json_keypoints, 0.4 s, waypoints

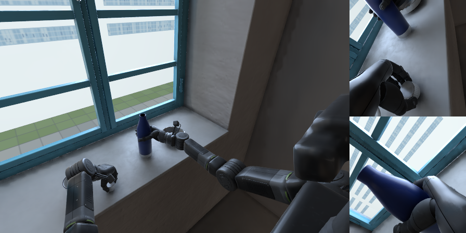R 748 -120 138, 35 94 0, 94 -35 0, 58, tips 15 1 125, 21 76 125, 4 71 125, -13 75 122, -28 98 106. L 648 100 23, 0 0 -100, -55 83 0, 32, tips 15 -23 124, 21 -70 126, 4 -70 125, -12 -63 122, -28 -65 109. Camera 63 248 726, 63 -56 -53, -65 -76 2
{"right": {"points": [705.7, -232.4, 138.5, 711.1, -106.4, 138.2, 784.0, -133.6, 137.9], "thumb": [15.1, 0.6, 125.4], "index": [21.0, 75.9, 124.9], "middle": [4.3, 71.1, 125.1], "ring": [-12.6, 75.4, 121.8], "little": [-27.5, 97.9, 105.7]}, "left": {"points": [648.2, 99.6, 143.0, 633.7, 121.1, 23.0, 662.3, 78.0, 23.0], "thumb": [15.2, -22.8, 124.3], "index": [21.0, -69.5, 125.6], "middle": [3.7, -69.6, 125.1], "ring": [-12.3, -63.3, 121.6], "little": [-28.0, -65.3, 109.0]}}

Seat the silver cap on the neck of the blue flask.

{"right": {"points": [705.0, -232.8, 138.6, 721.4, -110.7, 138.2, 773.1, -130.2, 138.0], "thumb": [16.1, 32.6, 124.4], "index": [20.0, 58.9, 121.8], "middle": [4.2, 59.9, 122.0], "ring": [-11.7, 68.5, 120.6], "little": [-27.5, 98.0, 106.1]}, "left": {"points": [648.1, 99.4, 143.2, 637.7, 114.9, 23.2, 658.2, 83.9, 23.2], "thumb": [16.2, -37.4, 121.6], "index": [20.5, -59.7, 123.5], "middle": [4.0, -64.9, 123.5], "ring": [-12.3, -63.3, 121.7], "little": [-27.9, -65.2, 109.0]}}
